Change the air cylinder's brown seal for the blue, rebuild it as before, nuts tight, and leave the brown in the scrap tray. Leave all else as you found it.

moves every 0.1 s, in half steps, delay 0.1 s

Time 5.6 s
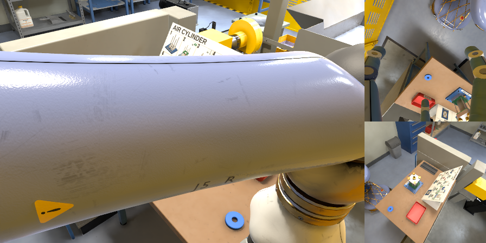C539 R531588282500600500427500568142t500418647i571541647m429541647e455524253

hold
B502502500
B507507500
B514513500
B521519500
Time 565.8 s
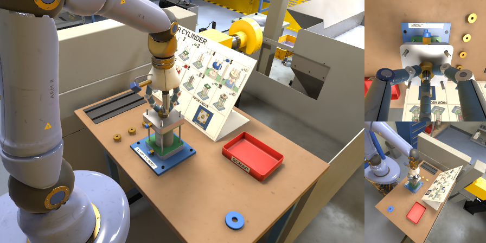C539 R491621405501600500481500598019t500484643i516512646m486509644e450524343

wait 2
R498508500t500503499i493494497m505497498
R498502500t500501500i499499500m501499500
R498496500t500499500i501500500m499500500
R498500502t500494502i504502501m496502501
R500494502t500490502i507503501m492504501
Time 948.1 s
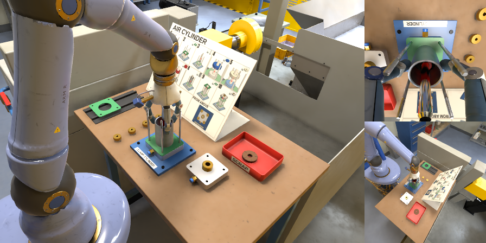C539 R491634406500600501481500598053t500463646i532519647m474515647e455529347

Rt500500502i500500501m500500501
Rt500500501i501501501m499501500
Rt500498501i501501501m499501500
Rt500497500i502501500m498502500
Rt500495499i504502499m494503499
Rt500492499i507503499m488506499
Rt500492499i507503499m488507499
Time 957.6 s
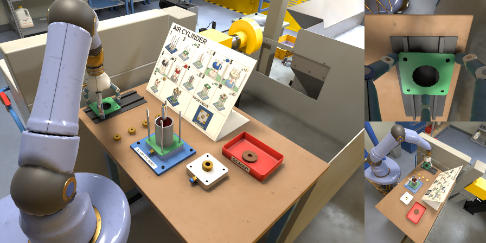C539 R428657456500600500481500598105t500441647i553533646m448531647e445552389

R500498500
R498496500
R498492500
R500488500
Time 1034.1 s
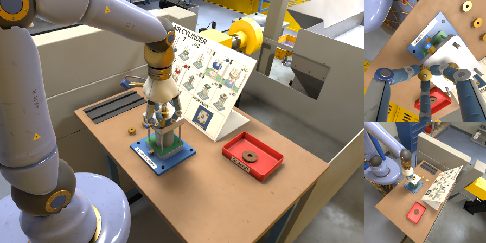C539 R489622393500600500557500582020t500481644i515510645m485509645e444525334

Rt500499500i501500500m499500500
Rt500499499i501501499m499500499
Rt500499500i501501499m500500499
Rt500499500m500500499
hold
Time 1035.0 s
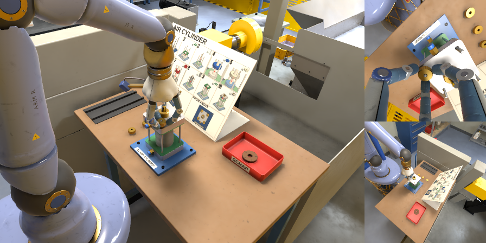C539 R489621393500600500533500595026t500479644i517512645m482511646e443525334

R500498500500406500500m502499499
R500498500500408500500
R500500500500414500500
R500500500500446500500
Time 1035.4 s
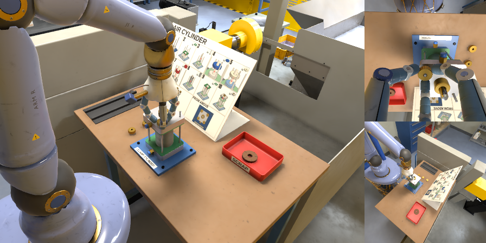C539 R489621393500600501465499594025t500480645i517511645m482510645e444525334

R500500500500480500500t500501499
hold
Rm502500499
Rt500495502i502500502m498501501
Ri499499502
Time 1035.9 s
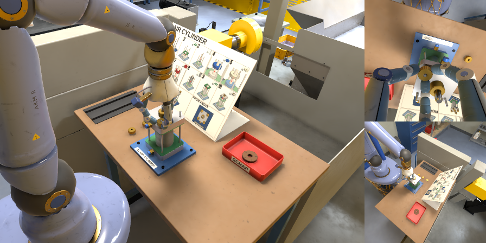C539 R489621393500600501457499590026t500479644i518511645m482510645e444525334

R498498500500504500500i502500501
R498498500500534500500t500512495i484490491m516491492
R498500500500570500500t500500501i499499500m500500501
R500500500498590500500t500501501i503502501m497501501
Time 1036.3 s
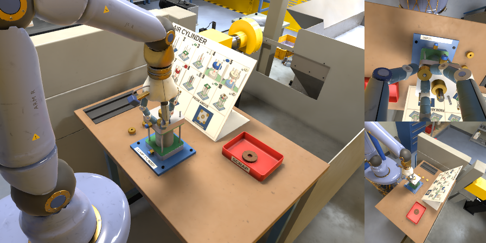C539 R489621393500600501482499598022t500480645i515508645m483510645e443525334

R502500498500596500500t500509496i485493492m515491492
R502500500500594500500t500525486i468482476m533481476
R500500500500586500500t500533477i459477461m541476461
R500498500500554500500i460479462m538475462
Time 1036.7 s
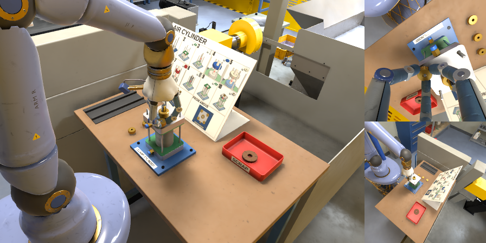C539 R489622393500600500549500587019t500482644i515505644m487512644e444525334

R500498500500520500500t500530480i461483465m535474465
Rt500528482i461486468m531473469
Rt500523487i466490476m525474477
Rt500519490i470493481m520476482
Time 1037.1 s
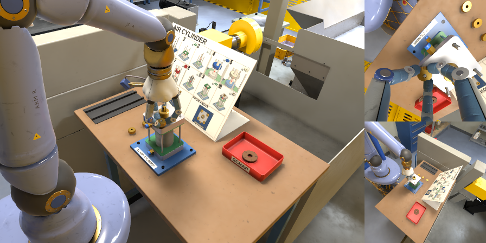C539 R489622393500600500557500582018t500482644i516504644m488513644e444525335

Rm521476481
R500498498t500511495i483494491m514488491
Rt500502499i499498499m504500499
Rt500500499i502498500m502502499
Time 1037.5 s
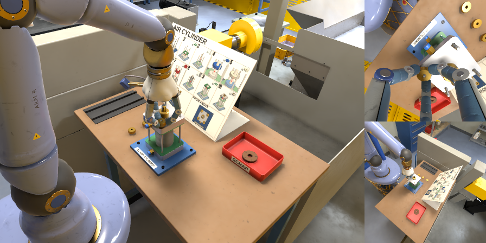C539 R489621393500600500557500582020t500481645i515506645m485512645e444525335

Rt500499499i502499499m501502499
Rt500498499i501500499m500501499
hold
R500500500500482500500t500499500
R500500500500446500500t500500501i500499500
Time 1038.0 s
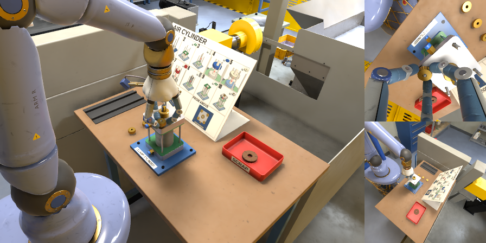C539 R489621393500600500555500583025t500478644i518506644m485514645e444525335

R500500498500418500500t500502500
R500500498500408500500t500502500
R500500500500408500500
R500500500500408500500
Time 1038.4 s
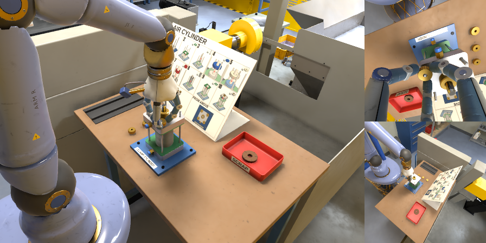C539 R489621393500600500497500600025t500480644i519506645m485514645e444525334

R500500498500428500500
R500500498500464500500
hold
hold
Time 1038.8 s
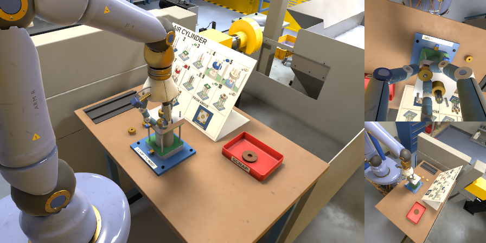C539 R489622392500600500457500590025t500480644i519506645m484514645e443525334

Rt500497503i499504502m495498502
Rt500500503i497504502
R500498500500504500500
R500498500500534500500t500505498i492497497m507494497
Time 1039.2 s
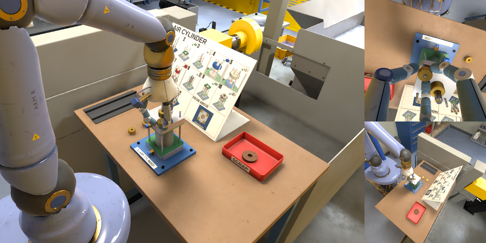C539 R489621392500600500458500591027t500479647i518510647m480512647e443525334

R498498500500570500500t500519490i475486484m526484485
R500500500500590500500t500529481i464480470m536479471
R502500500500594500500t500524486i469483476m531482477
R502498500500592500500t500521489i471487480m526481481
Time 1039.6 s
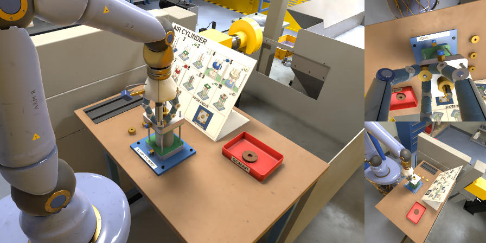C539 R489622393500600500518500598019t500483645i516504645m487513645e443525334

R502496500500586500500t500520489i470490481m523479482
R500496500500556500500t500519489i470492481m521478483
Rt500519490i470493482m520478484
Rt500518490i471493483m520478484
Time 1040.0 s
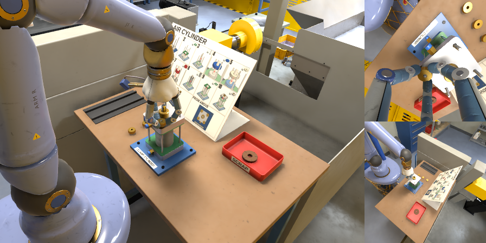C539 R489622393500600500557500582019t500483645i516505645m486512645e444525334

hold
Rt500515493i479491488m519485488
Rt500506498i491497496m507493496
Rt500499500i501500500m500501500
hold
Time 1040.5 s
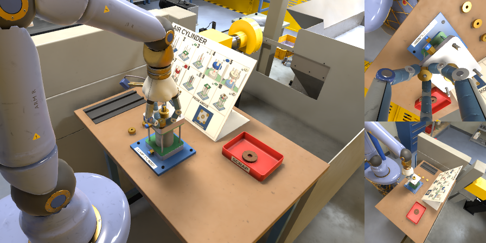C539 R489621393500600500557500582022t500481646i517506646m484512646e444525334

Rt500499499i501501499m499501499
Rt500498499i501501499m498501499
Rt500497500i502501500m497501500
Ri502501500
R500500500500496500500t500499500i501501500
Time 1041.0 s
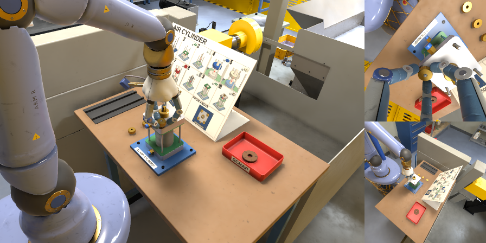C539 R489621393500600500557500582028t500478645i519507646m482514645e443525334

R500500500500466500500t500499500i502503500m498500500
R500500500500430500500t500498501i502504501m497499501
R500500500500410500500t500497502
R500500498500406500500i501503501m498499501
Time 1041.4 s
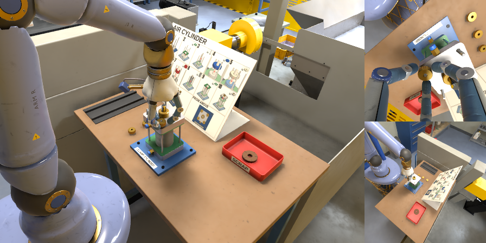C539 R489621393500600500524500597032t500476646i521511646m479514646e443525334

R500498498500408500500
R500498500500414500500i501501500
R500500500500446500500
R500500500500480500500
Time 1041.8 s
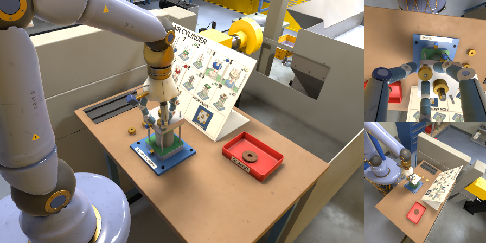C539 R489621392500600500460500592035t500474647i522513647m478513647e443525334

hold
hold
Rt500503500i498499500m502498500
Rt500506500i496498500m504497500
R500500500i496498500m505497500
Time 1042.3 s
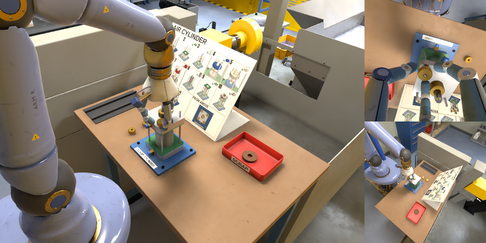C539 R489621392500600500457500590033t500476647i522512646m479512647e443525334

Rt500504500i496498500
Rt500504498i496498498m504498498
Rt500509496i490494495m511494494
R500500500500504500500t500507497i492496497m509495496
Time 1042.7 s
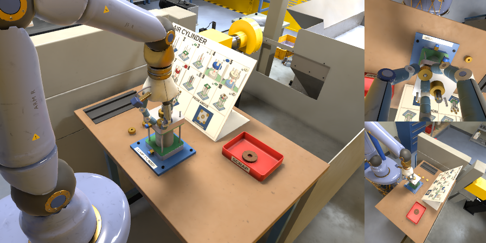C539 R489621392500600500457500590023t500481646i517510645m483510646e443525334

R498500500500534500500t500508497i492496496m510494495
R498498500500570500500t500510495i488494494m513492493
R498500502500590500500t500511495i487493493m515491492
R500500502500596500500t500512494i486493493m516490491
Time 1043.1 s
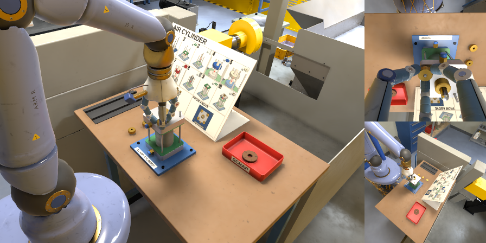C539 R489621393500600500500500600021t500482646i516509645m483510646e443525334

R500498500500594500500t500514494i484492492m518489490
R500498500500586500500t500515493i483491491m519489489
R500498500500554500500t500514493
R500498500502518500500i484492491m517490490
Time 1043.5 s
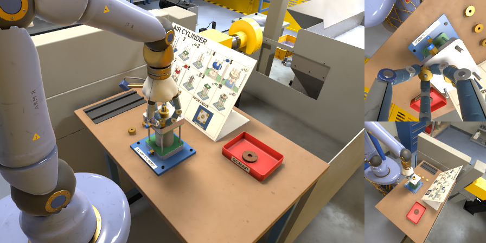C539 R489621393500600500555500583020t500483646i516509645m484510646e444525334

Rt500508496i489496495m511493494
R500498500500500500500i490496496m511493495
Rt500507497
Rt500508496
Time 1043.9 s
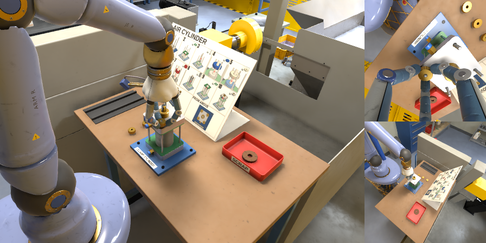C539 R489621393500600500557500582022t500482646i517509646m483510647e443525334

Rt500507497i492497496m509494495
Rt500503499i497499499m504498499
Rt500499500i501500500m499500500
Rt500499500i501501500m499501500
Rt500498500i501501500m498501500
Rt500498500i502501500
Rt500496500i503502500m497502500
Rt500496500
Rt500496500m497501500
